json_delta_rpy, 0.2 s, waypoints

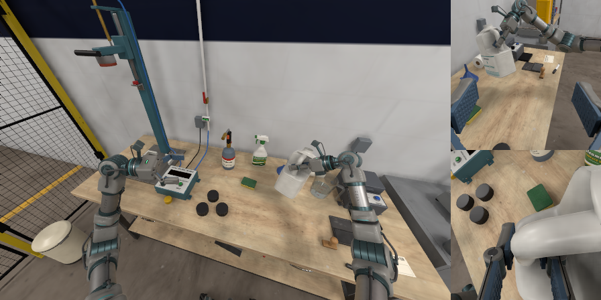R 630 -286 1188, 38 69 -61, 69 -65 -31, 23. L 436 185 1343, 13 -99 -9, -99 -12 -4, 96. Base. Camera 88 5 1720, 77 6 -63, 8 -100 0

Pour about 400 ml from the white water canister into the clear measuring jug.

{"right": {"position": {"x": 13.8, "y": -15.0, "z": 12.7}, "rotation": {"roll": 2.4, "pitch": 2.3, "yaw": -7.5}, "grip": 0.00}, "left": {"position": {"x": -1.4, "y": 0.5, "z": 0.4}, "rotation": {"roll": 0.0, "pitch": -0.1, "yaw": 0.0}}}
